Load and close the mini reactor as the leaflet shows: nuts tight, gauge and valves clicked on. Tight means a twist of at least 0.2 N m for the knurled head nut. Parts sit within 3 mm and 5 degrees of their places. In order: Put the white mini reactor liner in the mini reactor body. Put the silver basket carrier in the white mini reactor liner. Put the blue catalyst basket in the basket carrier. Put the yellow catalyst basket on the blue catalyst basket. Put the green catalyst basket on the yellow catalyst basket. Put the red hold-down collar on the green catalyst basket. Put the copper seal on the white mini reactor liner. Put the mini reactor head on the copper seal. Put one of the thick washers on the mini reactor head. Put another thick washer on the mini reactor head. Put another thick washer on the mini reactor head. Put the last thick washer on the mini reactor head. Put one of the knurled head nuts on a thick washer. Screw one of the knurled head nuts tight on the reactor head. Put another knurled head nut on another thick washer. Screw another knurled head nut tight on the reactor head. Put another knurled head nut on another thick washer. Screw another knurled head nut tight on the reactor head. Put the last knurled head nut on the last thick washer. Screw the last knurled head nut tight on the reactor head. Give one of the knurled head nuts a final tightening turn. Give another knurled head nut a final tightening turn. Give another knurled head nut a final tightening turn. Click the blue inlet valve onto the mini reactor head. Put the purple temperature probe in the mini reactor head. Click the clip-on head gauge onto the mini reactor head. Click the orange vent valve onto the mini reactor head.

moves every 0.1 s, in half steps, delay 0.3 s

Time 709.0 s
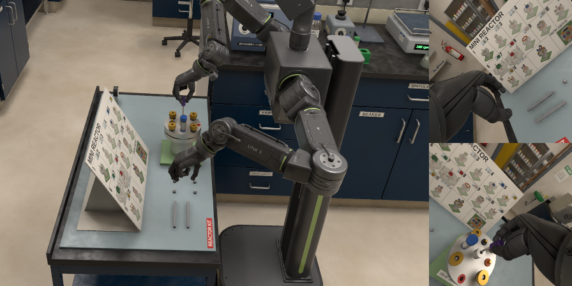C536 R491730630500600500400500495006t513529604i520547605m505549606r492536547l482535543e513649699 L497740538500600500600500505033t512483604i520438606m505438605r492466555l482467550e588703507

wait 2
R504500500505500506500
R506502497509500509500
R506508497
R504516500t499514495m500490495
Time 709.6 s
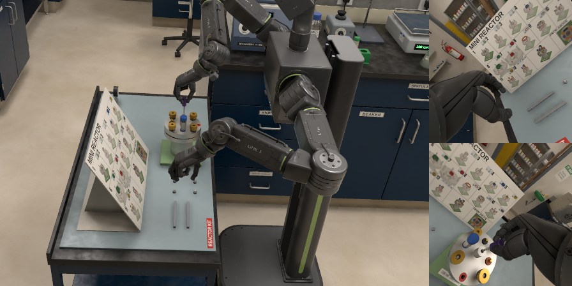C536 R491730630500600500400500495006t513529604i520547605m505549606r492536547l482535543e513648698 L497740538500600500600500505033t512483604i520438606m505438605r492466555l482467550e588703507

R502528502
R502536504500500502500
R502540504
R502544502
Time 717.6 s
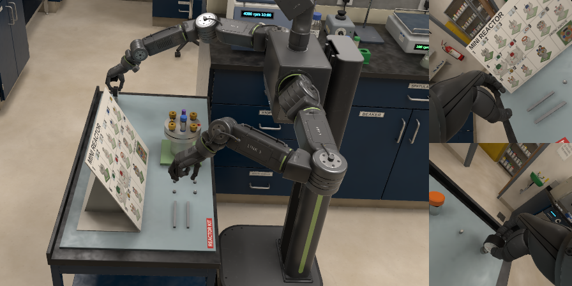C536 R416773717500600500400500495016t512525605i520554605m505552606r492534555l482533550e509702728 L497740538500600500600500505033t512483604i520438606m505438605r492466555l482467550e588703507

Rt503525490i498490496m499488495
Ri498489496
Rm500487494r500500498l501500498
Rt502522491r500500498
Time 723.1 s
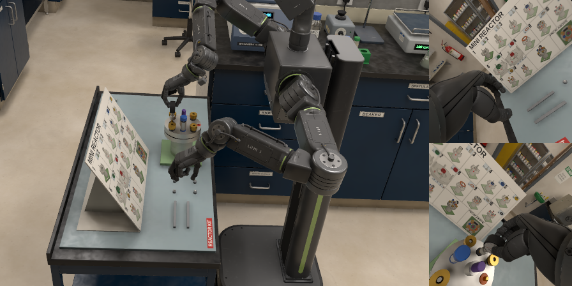C536 R481735630498600500400498494013t512527604i521552605m505552606r491536547l482535543e507657701 L497740538500600500600500505033t512483604i520438606m505438605r492466555l482467550e588702507

R502502502
hold
hold
Rt504533483i497484493m499482490l500500501
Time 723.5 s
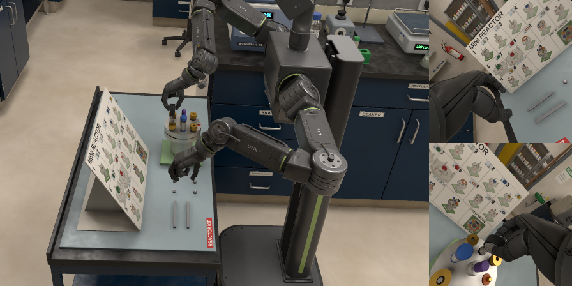C536 R481738630498600500400498493013t512527604i521552605m505552606r491536547l482535543e506659700 L497740538500600500600500505033t512483604i520438606m505438605r492466555l482467550e588702507

Rt506542472i496478489m499477486
Rt507543471m497476485
Rt508543471i496478490m495474485
Rt509543471i498477489l500500499
hold
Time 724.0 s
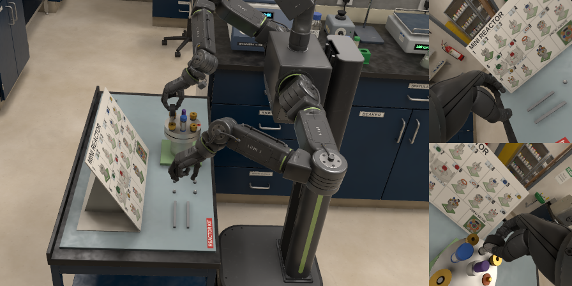C536 R481738630498600500400498493011t511527604i520551604m508552605r491536547l482535543e506659700 L497740538500600500600500505033t512483604i520438606m505438605r492466555l482467550e588702507

hold
R502500504500508500500
R502500504500516500500e504488479
hold
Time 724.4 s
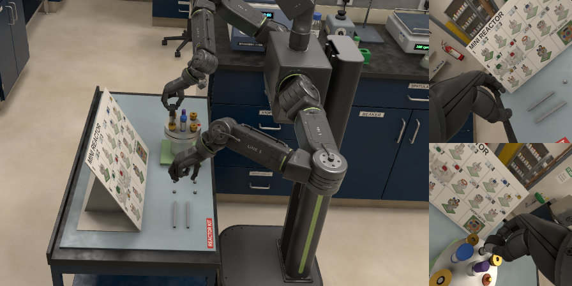C536 R481738630498600500400498493011t511528604i519551605m506552606r491536547l481535543e506659700 L497740538500600500600500505033t512483604i520438606m505438605r492466555l482467550e588702507

R502500502500510500500
hold
hold
hold
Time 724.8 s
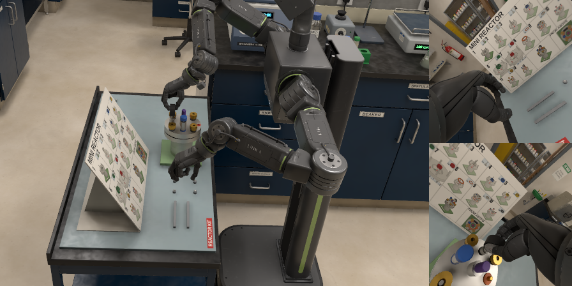C536 R481738630497600500400497499011t511528604i520551605m506552606r491536547l481535542e507658698 L497740538500600500600500505033t512483604i520438606m505438605r492466555l482467550e588703507

hold
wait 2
R502504504t510543471m498474484
R502510504
R502516504
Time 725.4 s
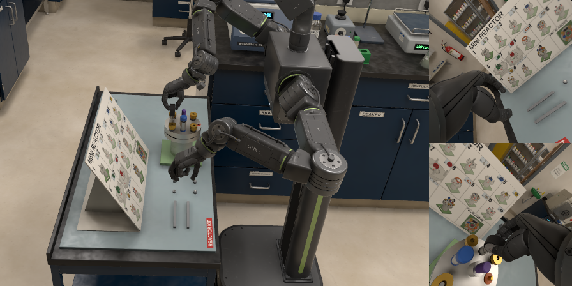C536 R481738630498600500400498501011t511528604i520551605m506552606r491536547l481535542e507658697 L497740538500600500600500505033t512483604i520438606m505438605r492466555l482467550e588703507

R502520502
R500524502
R500528502t508543470m498475485
R500528504
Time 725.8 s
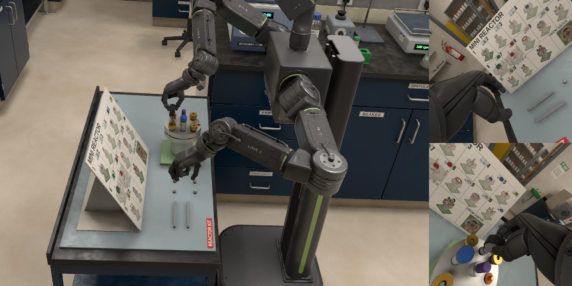C536 R481738630497600500400497501011t512528604i520551605m505551606r491536547l481535542e507658697 L497740538500600500600500505033t512483604i520438606m505438605r492466555l482467550e588703507

hold
hold
hold
R502512504
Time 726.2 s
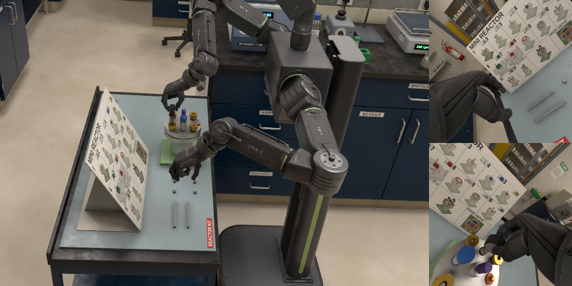C536 R481739630497600500400497501011t511528604i520551605m506551605r491536547l481535542e506659697 L497740538500600500600500505033t512483604i520438606m505438605r492466555l482467550e588702507

R502500504e504494498
R502500504
R502500504
hold
hold
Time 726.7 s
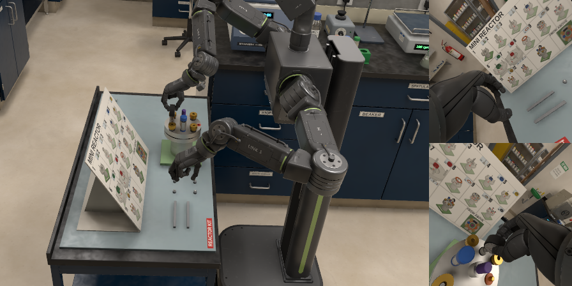C536 R481738630497600500400497501011t511527604i519551605m506551605r491536547l481535542e506659697 L497740538500600500600500505033t512483604i520438606m505438605r492466555l482467550e588703507

hold
Rt504526489i498488496m499487494
Rt499500500i500499500m500499500
Rt500499500i500501500m500501500
Rt500499500i500501500m500501500
Rt500499499i500502499m500501499
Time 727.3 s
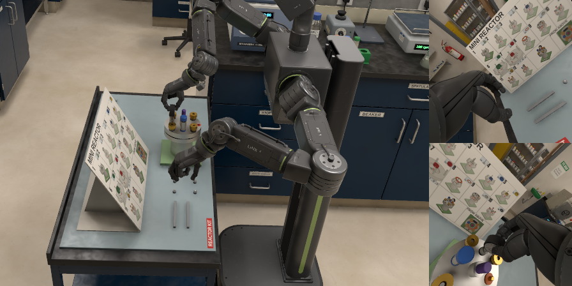C536 R481738630497600500400497501012t512527604i519552605m506552605r491536547l481535542e507658697 L497740538500600500600500505033t512483604i520438606m505438605r492466555l482467550e588703507

Rt500498500i500502500m500502500
Rt500494500i500506500m499505500r500498502l501499502
Rt501496501r500497503l501499504
Rt501498500i500502500r500500504
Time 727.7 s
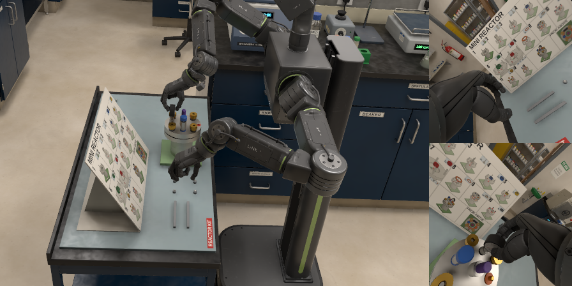C536 R481739630498600500400498501017t512524604i520554605m506554605r491536547l481535542e507658697 L497740538500600500600500505033t512483604i520438606m505438605r492466555l482467550e588703507

Rm500500499r500500503l500499505
Rt500501500m500499500r500500502
Rr500500502
Rt500504500i500497500m500495500r500500504l501500502
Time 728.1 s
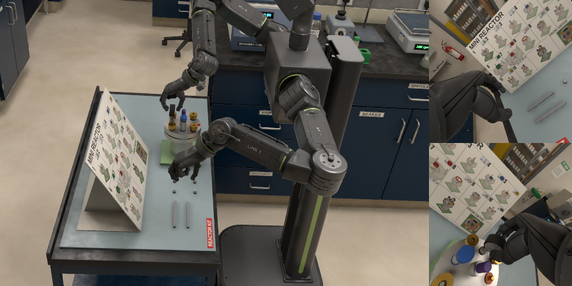C536 R481739630498600500400498501026t512520604i520558605m505558606r491534551l482533546e507658697 L497740538500600500600500505033t512483604i520438606m505438605r492466555l482467550e588703507

Rt500505500m500495500
Ri500496500m500495500
Rt500504500i500496500m500495500
Rt500499500i500496500m500500499
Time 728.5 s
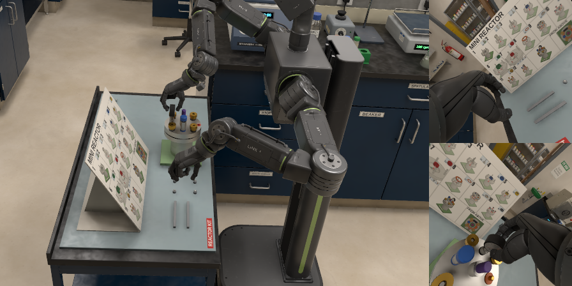C536 R481739630498600500400498501021t512523604i520556605m505555605r492534554l482533550e507658697 L497740538500600500600500505033t512483604i520438606m505438605r492466555l482467550e588703507

Ri500496500
Rt501504499i500500499m500496499l500500499
Rt501506499i500499499m500495499r500500498l500500498
hold
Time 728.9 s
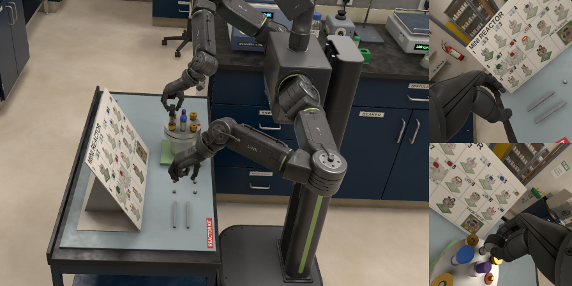C536 R481739630498600500400498501017t512524605i520553605m505553606r492534556l482533550e507658697 L497740538500600500600500505033t512483604i520438606m505438605r492466555l482467550e588703507

Rr500500498l500500498
Rt500504499r500500498
Rr500500498l500501498
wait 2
R502496502
R502492502
R502490502
R502490502
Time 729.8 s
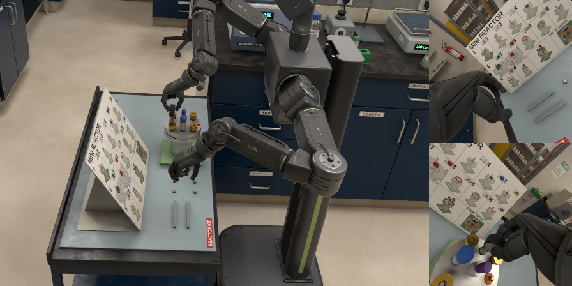C536 R481739630498600500400498501015t513525604i520553605m505553606r492534552l482534547e507658697 L497740538500600500600500505033t512483604i520438606m505438605r492466555l482467550e588703507

hold
hold
hold
hold
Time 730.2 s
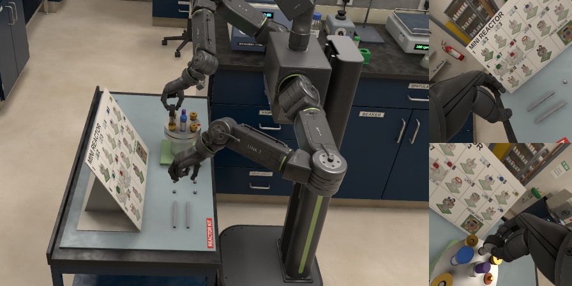C536 R481738630498600500400498501015t512525604i520553605m505553606r492534552l482534547e507657697 L497740538500600500600500505033t512483604i520438606m505438605r492466555l482467550e588703507

Rt500502499i500499500m500498499
Rt500501500i500501500m500501500
Rt500499500
Rt500498500i500502500m500502500
Rt500497500i500503500m500502500
Rt500497500i500503500m500503500
Rt500497500m500504500r500500502l500500501
Ri500502500
Rl500500501
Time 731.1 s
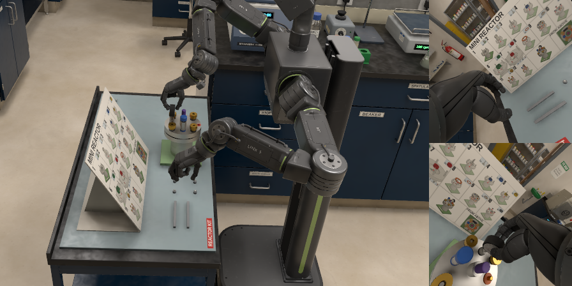C536 R481737630498600500400498501020t512523604i520555605m505555606r492534552l482534547e507657697 L497740538500600500600500505033t512483604i520438606m505438605r492466555l482467550e588703507

Rm500500499r500500502l500500501
Rl500500501
Rl500500501
R500490504
R497472508l501500501
R482462520500502500500l501499501
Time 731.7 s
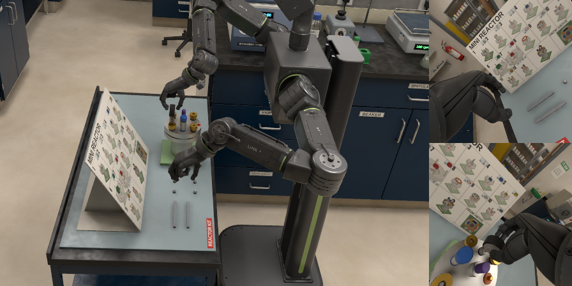C536 R481737630498600500400498501026t512520604i520558605m505558605r492534555l481534548e507657697 L497740538500600500600500505033t512483604i520438606m505438605r492466555l482467550e588703507

R463464534500506500500
R441476553500508500500t500496500i500504500m500504500e509498545
R421492569500510500500e506510552
R408510580500510500500e502522552
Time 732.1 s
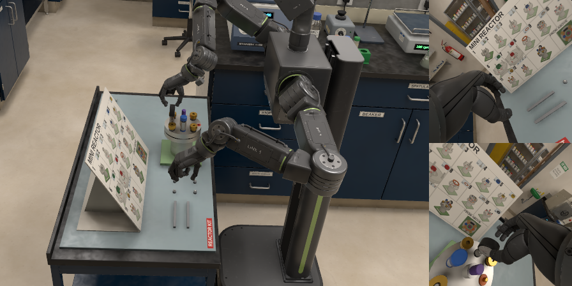C536 R479733632498600500400498501026t512520604i520558605m505558605r492534555l482533549e508656699 L497740538500600500600500505033t512483604i520438606m505438605r492466555l482467550e588703507

R401526585500512500500e497534549
R401538587500512500500e492540541
R403548585500514500500e488550536
R405556585500514500500e482570538
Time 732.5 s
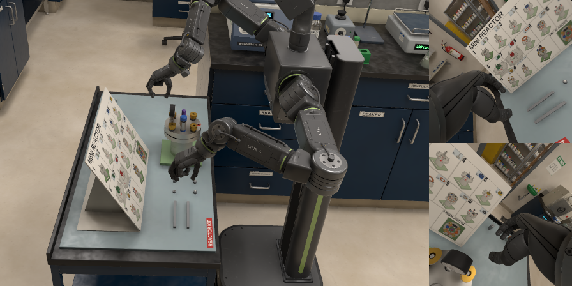C536 R467733642498600500400498507033t512516604i520562605m506562605r492534555l482533550e509657707 L497740538500600500600500505033t512483604i520438606m505438605r492466555l482467550e588703507

R406564583500514500500
R408568582500512500500
R410572580500512500500e482582518
R410574578500512502500
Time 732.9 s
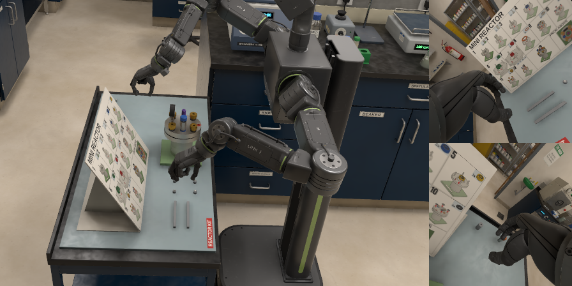C536 R451740655499600500401499514033t512516604i520562605m506562605r492534555l482533550e508664713 L497740538500600500600500505033t512483604i520438606m505438605r492466555l482467550e588703507

R412576578500514502500
R414578576500514502500
R417576573500512500500
R427568564500510500500
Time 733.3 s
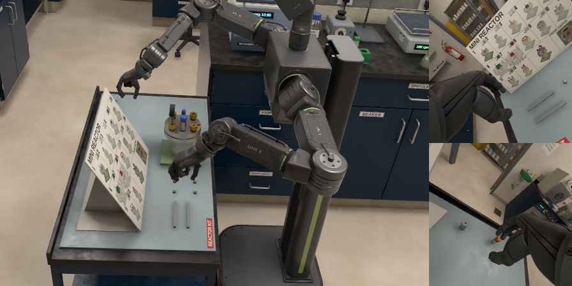C536 R436752667500600500402500520033t512516604i520562605m506562605r492534555l482533550e505677717 L497740538500600500600500505033t512483604i520438606m505438605r492466555l482467550e588703507

R439556553500508502500
R458540537500506502500
R478522520
hold
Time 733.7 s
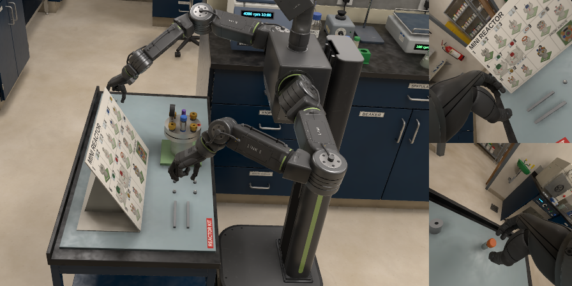C536 R423763679501600500404501527033t512516604i520562605m506562605r492534555l482533550e502688714 L497740538500600500600500505033t512483604i520438606m505438605r492466555l482467550e588703507

hold
hold
hold
hold
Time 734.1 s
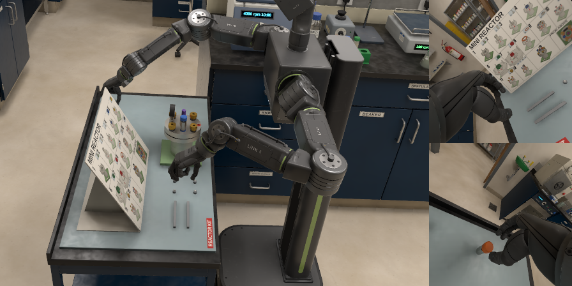C536 R418767682500600500404500529033t512516604i520562605m506562605r492534555l482533550e501693712 L497740538500600500600500505033t512483604i520438606m505438605r492466555l482467550e588703507

R500510500
R500522500498502500500
R500534500
R500538500
R500538500
R502530502
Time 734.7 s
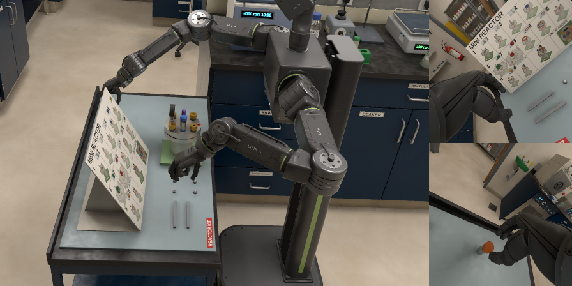C536 R418769682500600500404500529033t512516604i520562605m506562605r492534555l482533550e501694711 L497740538500600500600500505033t512483604i520438606m505438605r492466555l482467550e588703507

R502520502500500502500
hold
hold
Rt501504500i500498500m500498500
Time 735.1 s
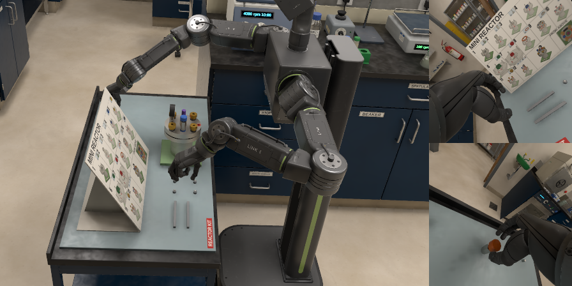C536 R418775682500600500404500530033t512516604i520562605m506562605r492534555l482533550e500698710 L497740538500600500600500505033t512483604i520438606m505438605r492466555l482467550e588703507

Rt501506500i500496500m500496500
Rm500496500
Rt500504500i500496500m500496500
Rt500504500i500496500m500496500
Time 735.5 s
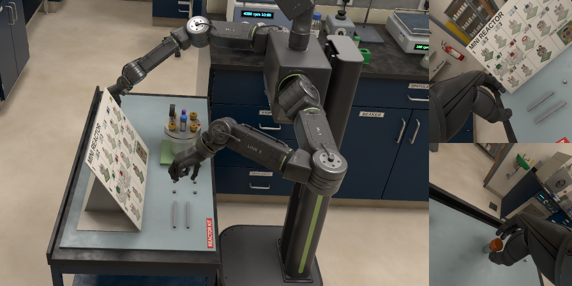C536 R418776682500600500404500529032t512517604i520562605m505562605r492534555l482533550e500699709 L497740538500600500600500505033t512483604i520438606m505438605r492466555l482467550e588703507

Rt500499500m500496500
Ri500496500m500496500
Ri500496500m499500500
Ri500496500m500501500
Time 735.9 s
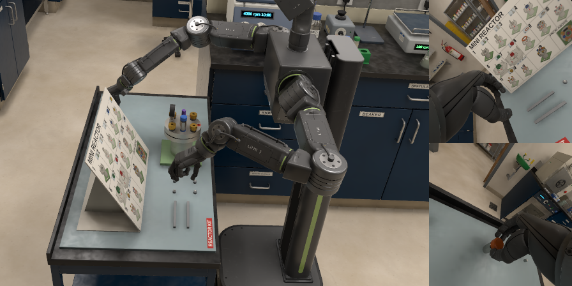C536 R418776682500600500404500529022t513522605i520557605m505557605r492534555l482533550e500699709 L497740538500600500600500505033t512483604i520438606m505438605r492466555l482467550e588703507

Ri500496500
Rt500504500i499500500m500498500
Rt501510498i499498499m500496499r500500499l500500499
Rm500496499r500500497l500500498
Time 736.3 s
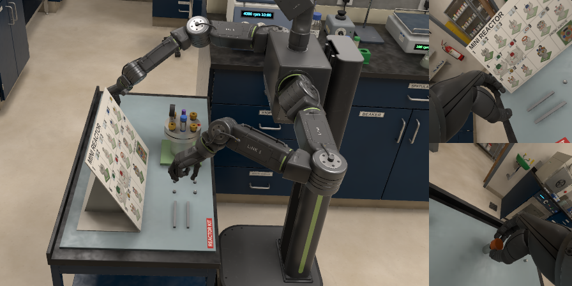C536 R418776682500600500404500529021t513520605i520553605m505555605r492534555l482533550e500699709 L497740538500600500600500505033t512483604i520438606m505438605r492466555l482467550e588703507

Rt501509498i499496499m500496499l501500498
Rt500509497i499494498m500495498l501501498
Rt500511497m500494498r500500498l501501498
Ri499494498r500500498l500500498
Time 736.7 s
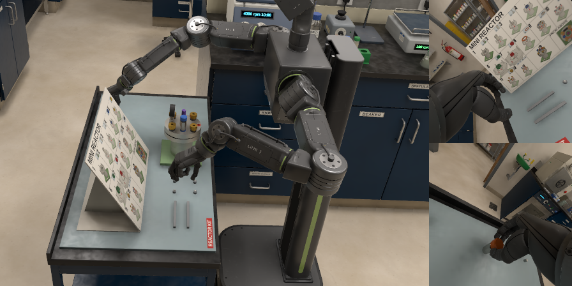C536 R418776682500600500404500529018t513523604i520553605m505554605r492534554l482533549e500699709 L497740538500600500600500505033t512483604i520438606m505438605r492466555l482467550e588703507

Rt501511497r500500498l500500498
Rr500500498l500500498
hold
Rr500501498l500501498
